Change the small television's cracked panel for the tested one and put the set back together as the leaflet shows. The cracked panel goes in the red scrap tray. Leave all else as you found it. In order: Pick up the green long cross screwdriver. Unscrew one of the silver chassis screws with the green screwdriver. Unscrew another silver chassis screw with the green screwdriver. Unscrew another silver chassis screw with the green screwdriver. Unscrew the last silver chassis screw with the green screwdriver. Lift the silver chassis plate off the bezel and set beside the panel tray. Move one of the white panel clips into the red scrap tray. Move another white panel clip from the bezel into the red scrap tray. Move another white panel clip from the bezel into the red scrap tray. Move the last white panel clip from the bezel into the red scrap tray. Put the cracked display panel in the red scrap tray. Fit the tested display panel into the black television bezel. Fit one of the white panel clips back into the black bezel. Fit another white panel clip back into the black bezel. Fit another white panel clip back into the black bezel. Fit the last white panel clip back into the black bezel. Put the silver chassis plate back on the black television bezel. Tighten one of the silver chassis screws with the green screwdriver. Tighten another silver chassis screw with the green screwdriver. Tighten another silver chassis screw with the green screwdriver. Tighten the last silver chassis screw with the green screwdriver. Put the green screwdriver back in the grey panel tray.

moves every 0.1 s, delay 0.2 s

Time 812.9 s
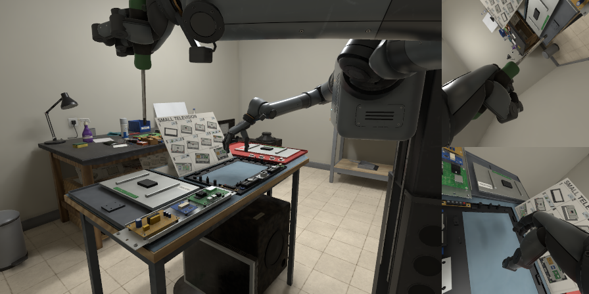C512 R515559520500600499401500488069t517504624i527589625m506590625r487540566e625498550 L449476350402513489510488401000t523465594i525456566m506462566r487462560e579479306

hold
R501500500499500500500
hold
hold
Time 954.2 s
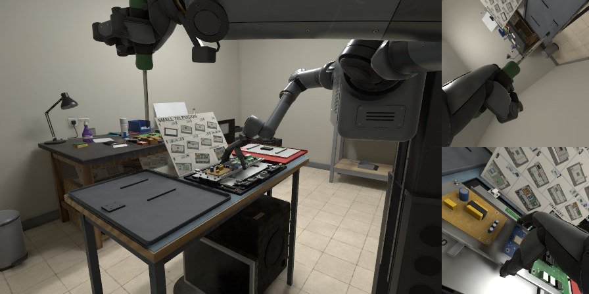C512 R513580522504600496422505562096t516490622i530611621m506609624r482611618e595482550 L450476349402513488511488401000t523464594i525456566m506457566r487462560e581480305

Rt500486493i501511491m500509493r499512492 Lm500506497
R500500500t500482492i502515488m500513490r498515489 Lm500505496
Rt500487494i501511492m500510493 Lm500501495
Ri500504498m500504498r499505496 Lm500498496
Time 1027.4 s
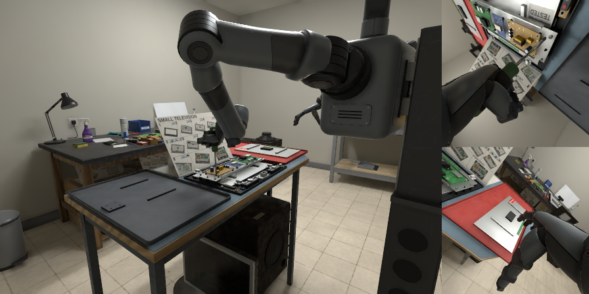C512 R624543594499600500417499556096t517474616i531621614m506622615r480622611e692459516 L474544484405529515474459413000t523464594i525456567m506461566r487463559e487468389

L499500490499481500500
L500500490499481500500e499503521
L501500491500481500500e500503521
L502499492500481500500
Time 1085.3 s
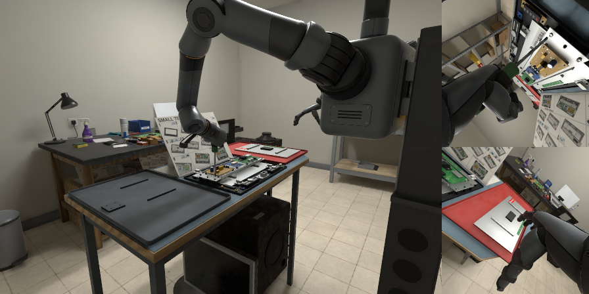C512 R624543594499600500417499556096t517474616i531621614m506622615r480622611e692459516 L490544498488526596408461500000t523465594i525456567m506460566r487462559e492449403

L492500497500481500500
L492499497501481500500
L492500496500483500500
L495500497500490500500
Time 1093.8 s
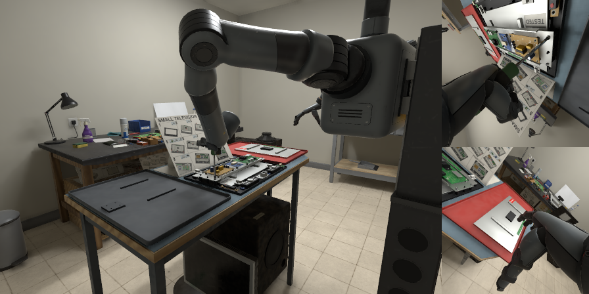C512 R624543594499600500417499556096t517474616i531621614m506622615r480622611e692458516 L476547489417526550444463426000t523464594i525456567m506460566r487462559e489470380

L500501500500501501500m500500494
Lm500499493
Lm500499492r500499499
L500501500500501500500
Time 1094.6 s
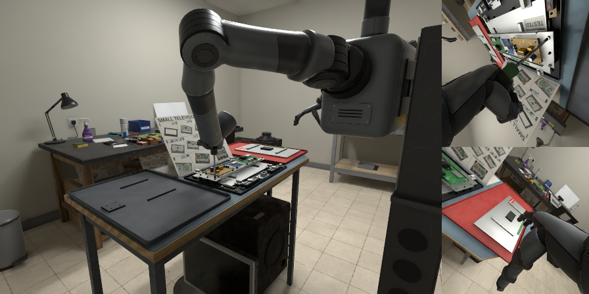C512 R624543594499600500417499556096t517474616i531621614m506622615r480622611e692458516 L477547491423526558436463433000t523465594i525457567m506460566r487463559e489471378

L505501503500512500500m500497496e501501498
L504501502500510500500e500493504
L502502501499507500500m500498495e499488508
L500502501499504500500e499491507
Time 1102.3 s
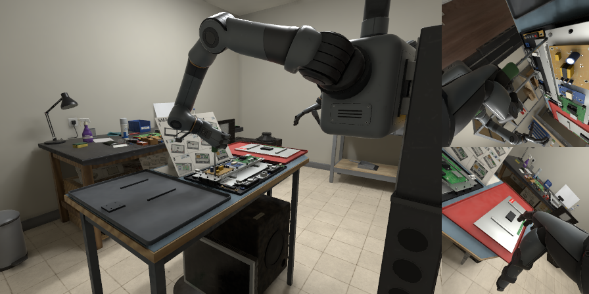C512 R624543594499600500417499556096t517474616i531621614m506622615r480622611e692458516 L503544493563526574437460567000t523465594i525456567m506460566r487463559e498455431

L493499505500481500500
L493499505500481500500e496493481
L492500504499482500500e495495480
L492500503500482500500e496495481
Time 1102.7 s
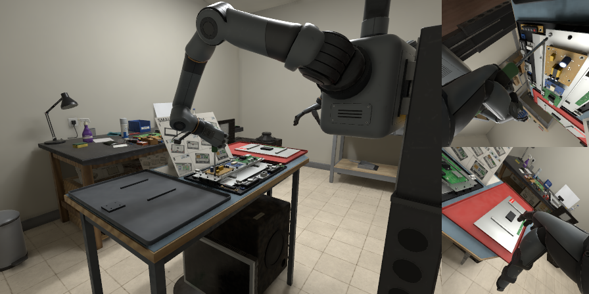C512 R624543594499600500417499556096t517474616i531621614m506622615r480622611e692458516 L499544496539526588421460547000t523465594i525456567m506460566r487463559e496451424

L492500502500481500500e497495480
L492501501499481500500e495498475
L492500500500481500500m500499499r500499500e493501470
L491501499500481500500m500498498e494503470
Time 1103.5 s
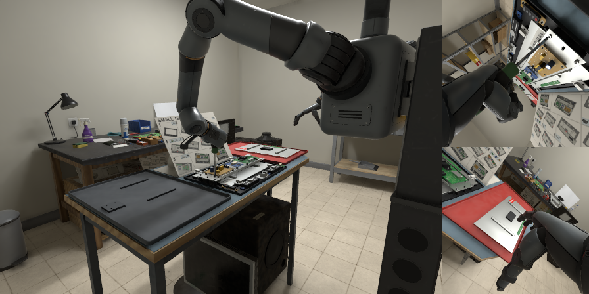C512 R624543594499600500417499556096t517474616i531621614m506622615r480622611e692459516 L489545497485526595408461496000t523465594i525456568m506460566r487462560e492450403

L491499497500481500500
L492499496501481500500
L493500496500482500500
L496500496499489500500
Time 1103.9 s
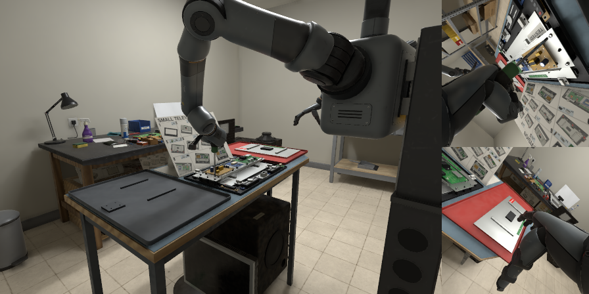C512 R624543594499600500417499556096t517474616i531621614m506622615r480622611e692459516 L484545496458526587413460470000t523465594i525456568m506460566r487462559e491453393

L499500498500497500500
hold
hold
L499499500500495500500
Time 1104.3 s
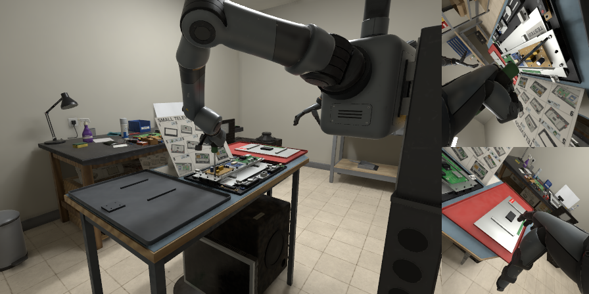C512 R624543594499600500417499556096t517474616i531621614m506622615r480622611e692459516 L482545495447527581418460459000t523465594i525456568m506460566r487463559e490458385

L497499498500490500500
L497500496500488500500e499528478
L497499496500489500500e500527480
L497499496501491500500e501518486
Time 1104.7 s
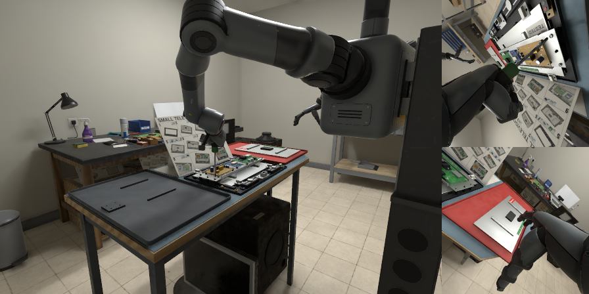C512 R624543594499600499417499556096t517474616i531621614m506622615r480622611e692459516 L481545494439527575422460451000t523465594i525456568m506460566r487463559e490463381

L497500497501492500500e501505496
L497500497500491500500e500496503
L496498497500488501500
L494499495500484501500
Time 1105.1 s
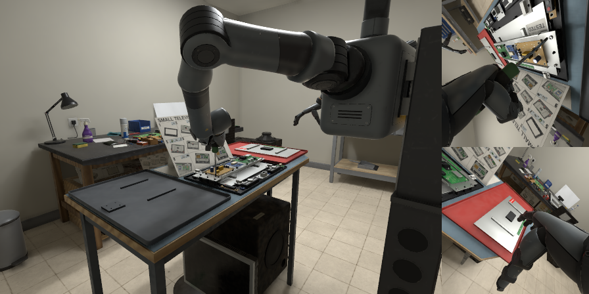C512 R624543594499600500417499556096t517474616i531621614m506622615r480622611e692459516 L479545492430527566430461441000t523465594i525456568m506460566r487463559e490470376

L493501493500482500500
L494501493500481500500
L495500492500480500500
L496499492500481500500
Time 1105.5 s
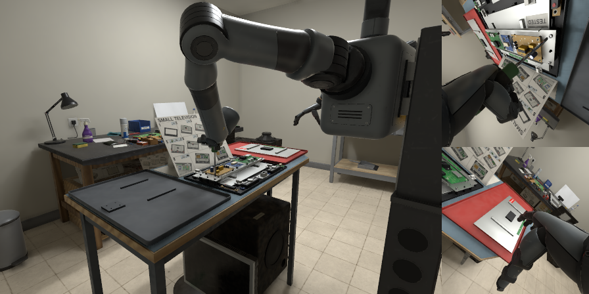C512 R624543594499600500417499556096t517474616i531621614m506622615r480622611e692459516 L476544489416527547446461426000t523465594i525456568m506460566r487463559e489467380

L497499492500481500500
L497499491500480501500
L498499491500480501500e497501522
L499500491500481500500e497502522
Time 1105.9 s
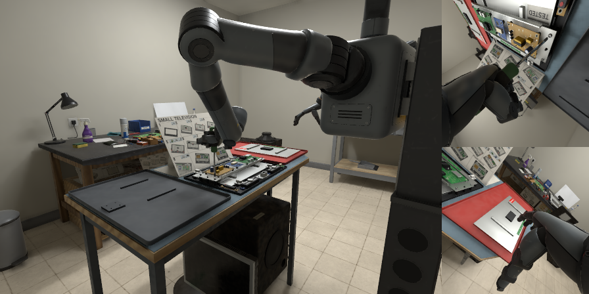C512 R624543594499600500417499556096t517474616i531621614m506622615r480622611e692459516 L474544484406527521469460414000t523465594i525456568m506460566r487463559e488468386

L500500492501481500500e497504521
L500500492501480500500e498506522
L501500492500481500500e499507521
L502499493500481500500e500506522
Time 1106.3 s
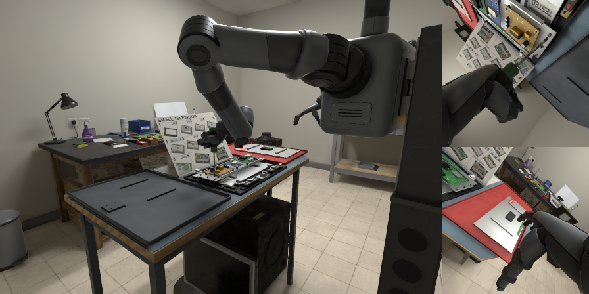C512 R624543594499600500417499556096t517474616i531621614m506622615r480622611e692458516 L473545479404527493495460408000t523465594i525456568m506460566r487463559e487469395

L502499493501481500500e500506521
L502499492501481500500e501507519
L503500492500481500500e501507519
L504501493500481500500e502505521
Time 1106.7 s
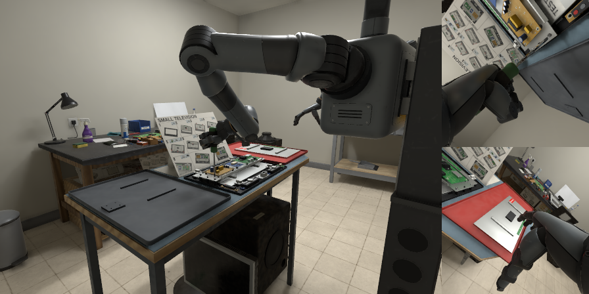C512 R624543594499600500417499556096t517474616i531621614m506622615r480622611e692458516 L474544474410527467521460411000t523465594i525456568m506460566r487463559e486471403

L504500494500482500500e503503520
L503500494500485500500e502504513
L503499495500489500500
L502499496500492500500
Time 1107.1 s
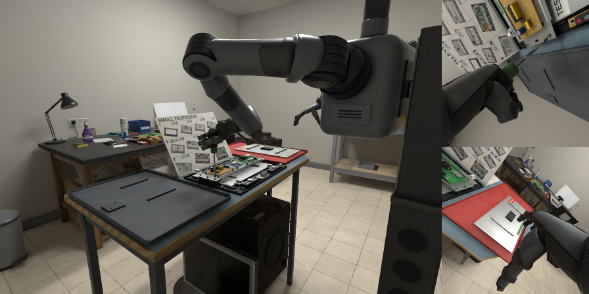C512 R624543594499600500417499556096t517474616i531621614m506622615r480622611e692459516 L476545470422526443545460420000t523465594i525456568m506460566r487463559e487474411

L501500498501494500500
hold
L501500500
hold
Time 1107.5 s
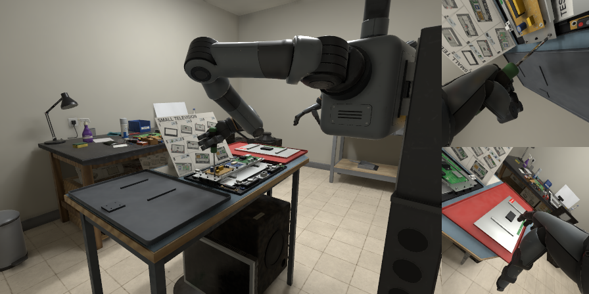C512 R624543594499600500417499556096t517474616i531621614m506622615r480622611e692459516 L477545468429527435553460425000t523465594i525456568m506460566r487463559e487475414

hold
L501500500
L502502499501500501500
L502503499
L501503500
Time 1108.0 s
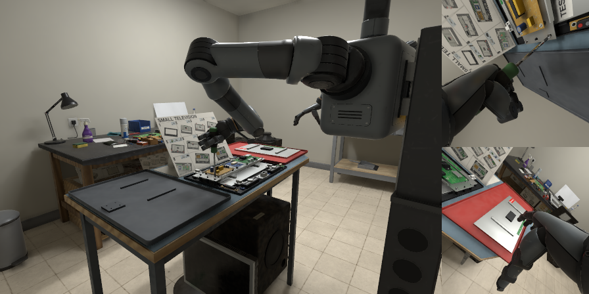C512 R624543594499600500417499556096t517474616i531621614m506622615r480622611e692459516 L477545468429527435553461425000t523465594i525456568m506460566r487463559e487476414

L500503500
L500503499
L500502499
hold
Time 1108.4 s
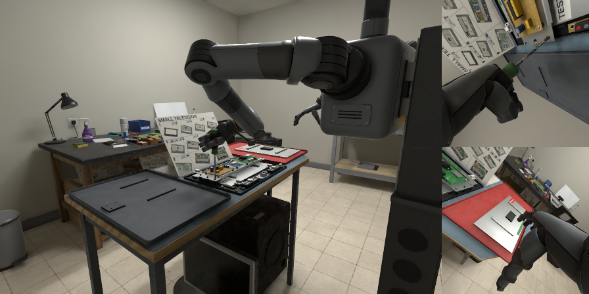C512 R624543594499600500417499556096t517474616i531621614m506622615r480622611e692459516 L478547468429527435554462425000t523465594i525456568m506460566r487463559e488477415

hold
L498501503500508500500
L496502506500516500500
L496502507500519500500
L496502508500519500500e499490488
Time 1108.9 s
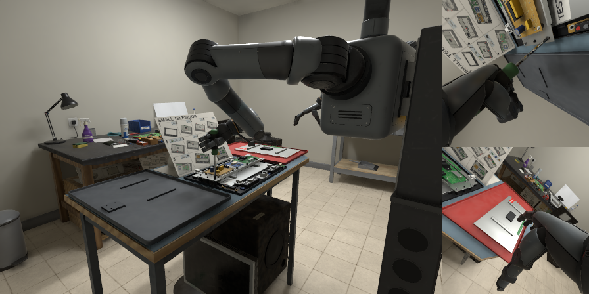C512 R624543594499600500417499556096t517474616i531621614m506622615r480622611e692459516 L477547469426527439550462422000t523465594i525456568m506460566r487463559e487476414

L497502509500520500500
L498503509499518500500m500499498r500499501
L499503505499512500500m500499497
Lm500498496
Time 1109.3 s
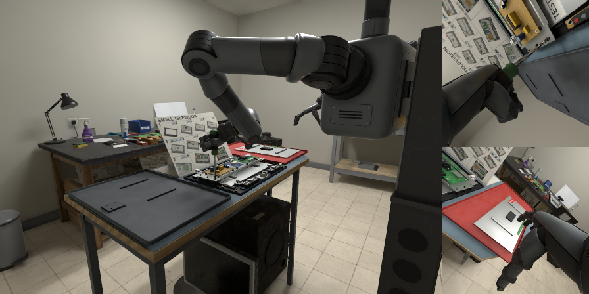C512 R624543594499600500417499556096t517474616i531621614m506622615r480622611e692459516 L475547473412527462526462411000t523465594i525456568m506460566r487463559e487472408

Lm500498495r500498501
L500503501500500501500
Lm500498494r500498502
hold
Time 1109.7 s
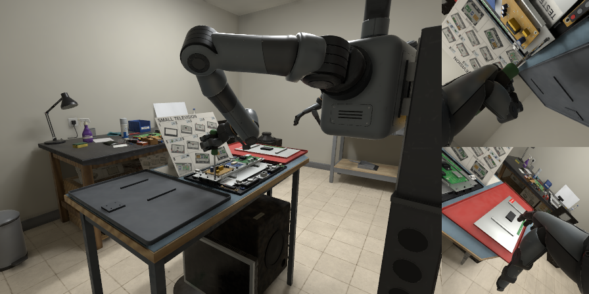C512 R624543594499600500417499556096t517474616i531621614m506622615r480622611e692459516 L474547475408527471517462409000t523465594i525456568m506460566r487463559e486471405

L500503501499505500500
L499502503499511500500
L499502505500513501500
L500502506500513501500
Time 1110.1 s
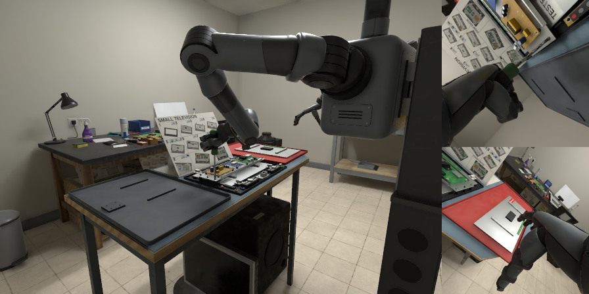C512 R624543594499600500417499556096t517474616i531621614m506622615r480622611e692459516 L474547476407527474514462409000t523465594i525456568m506460566r487463559e486471404

L501502506500513500500e499503483
L501502505500513500500e500504483
L500502503500508500500
hold
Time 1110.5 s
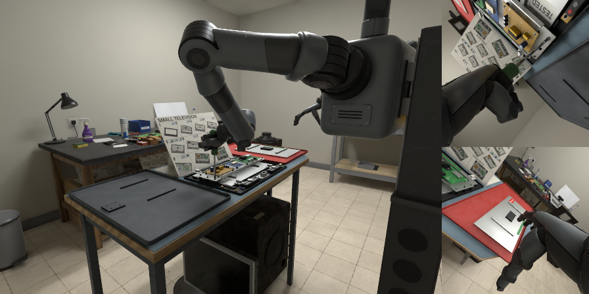C512 R624543594499600500417499556096t517474616i531621614m506622615r480622611e692459516 L474547479404527492497462408000t523465594i525456568m506460566r487462559e486470398

hold
hold
L501502502500506500500
L501502503500511500500
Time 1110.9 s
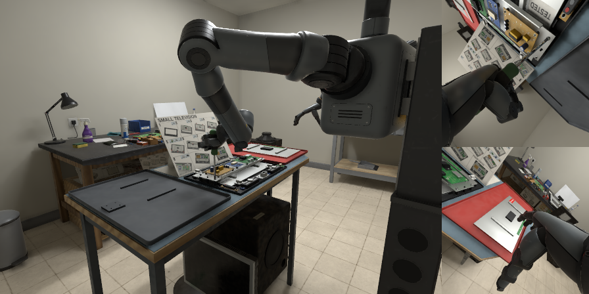C512 R624543594499600500417499556096t517474616i531621614m506622615r480622611e692459516 L474547480404527499490462408000t523465594i525456568m506460566r487462559e486470395

L501502504500513500500e501502483
L502502505500513500500e501505482
L502502505500514500500e503503484
L501502505499513500500
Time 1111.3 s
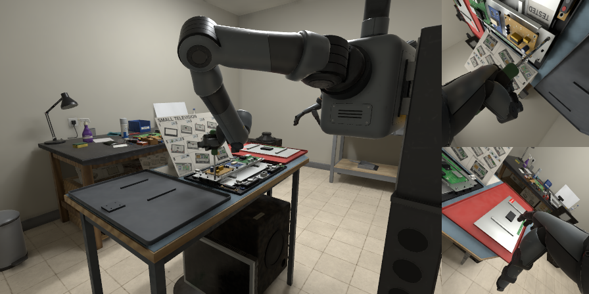C512 R624543594499600500417499556096t517474616i531621614m506622615r480622611e692458516 L474547482404527512478462410000t523465594i525456568m506460566r487462559e487470390

L501502503499508500500
hold
hold
L501502501500506500500m500499498r500501500
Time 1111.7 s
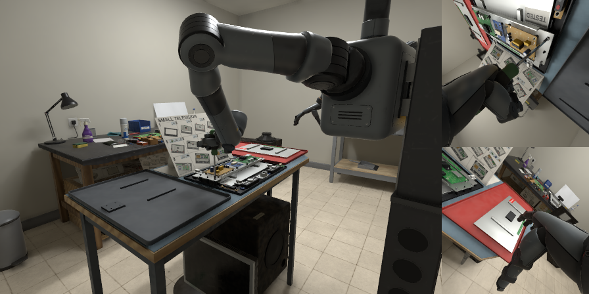C512 R624543594499600500417499556096t517474616i531621614m506622615r480622611e693459516 L474547485408527527464462415000t523465594i525456568m506460566r487462559e488470385

L502502504500511500500r500501499
L502501504500513500500m500498496r500502499
L503501504500513500500r500501498
L503501505501513500500
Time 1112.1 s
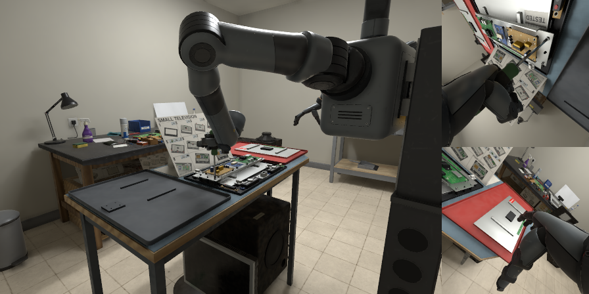C512 R624543594499600500417499556096t517474616i531621614m506622615r480622611e693459516 L475547486410527535457462418000t523465594i525457568m506461566r487462560e488470383

L504501504501512500500
L502502502500508500500
hold
hold
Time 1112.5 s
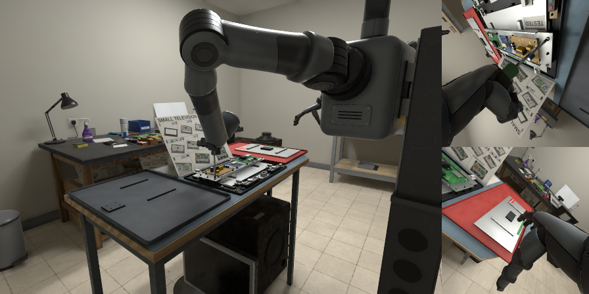C512 R624543594499600500417499556096t517474616i531621614m506622615r480622611e692459516 L477547489418527551442462428000t523465594i525457567m506461566r487463559e489471379

hold
L502501502500506500500
L504501504501511500500
L504501504501513500500e501505494
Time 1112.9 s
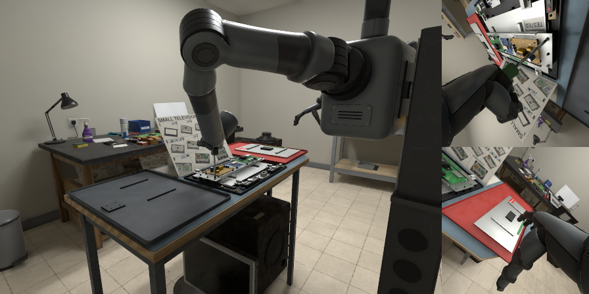C512 R624543594499600500417499556096t517474616i531621614m506622615r480622611e692459516 L477547489420527554440462430000t523465594i525457567m506461566r487464559e489471378

L505501504500513500500
L505502504500512500500e500504498
L504502503500510500500e499494504
L502502503499507500500m500499498r500498501e499488510
